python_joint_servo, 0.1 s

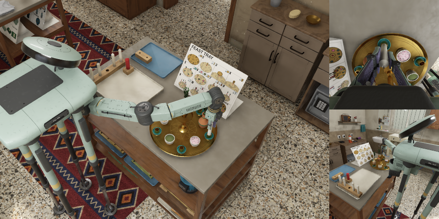R joints 74 101 -87 43 -85 100 -130, 643 -543 923, 0 0 -100, -99 -15 0, 18. Torso joints 619. Base. Camera -315 -1086 2377, 46 43 -78, 69 -73 1
arm.servo_j([1.295, 1.756, -1.521, 0.744, -1.482, 1.737, -2.261])
arm.gripper.move(0.018)
torso.move(0.619)
base.move(0.000, 0.000, 0.000)

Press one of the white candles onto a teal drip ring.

arm.servo_j([1.297, 1.758, -1.520, 0.747, -1.481, 1.739, -2.259])
arm.gripper.move(0.032)
